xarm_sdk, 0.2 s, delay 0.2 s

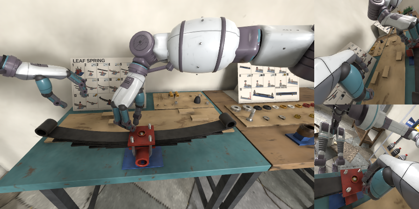R 601 56 122, 0 -1 -100, -76 64 -1, 4, tips 21 42 152, 34 71 154, 8 63 152. L 719 298 168, 17 -20 -97, -63 73 -26, 57, tips 21 -19 153, 30 -97 155, 6 -96 155. Base. Head -4 31. Camera 270 -7 396, 85 -6 -52, -7 -100 0
right.set_servo_cartesian([600.6, 56.2, 121.8, -179.3, -0.5, -130.1])
right.set_gripper_position(31)
right.move_thumb(20.6, 42.4, 152.3)
right.move_index(33.8, 71.1, 154.4)
right.move_middle(8.4, 63.2, 152.0)
left.set_servo_cartesian([719.5, 297.7, 168.3, -164.8, -0.1, -139.3])
left.set_gripper_position(407)
left.move_thumb(21.3, -19.0, 152.9)
left.move_index(29.9, -96.7, 154.8)
left.move_middle(5.8, -96.1, 154.7)
base.move(0.0, 0.0, 0.0)
head.move(-4.0, 31.0)

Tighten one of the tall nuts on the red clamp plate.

right.set_servo_cartesian([598.0, 55.3, 121.7, -180.0, -0.3, -172.9])
right.set_gripper_position(0)
right.move_thumb(25.9, 68.7, 142.3)
right.move_index(30.4, 56.3, 148.2)
right.move_middle(8.3, 57.2, 149.0)
left.set_servo_cartesian([718.5, 298.0, 169.5, -164.8, 0.0, -139.3])
left.set_gripper_position(405)
left.move_thumb(21.3, -19.3, 152.8)
left.move_index(29.8, -96.6, 154.8)
left.move_middle(5.8, -96.0, 154.7)
base.move(-0.1, 0.1, 0.0)
